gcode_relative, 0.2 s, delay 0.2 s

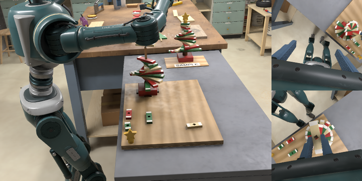R 449 -129 277, -29 31 -90, 74 67 -1, 23. L 402 112 430, 0 0 -100, 0 -100 0, 110. Base. Camera -139 -1273 708, 36 81 -47, 90 -44 -7

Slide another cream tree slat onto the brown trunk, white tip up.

T1 G91 G1 X0.3 Y0.4 Z-20.3 A0.0 B0.0 C0.0 S13.2
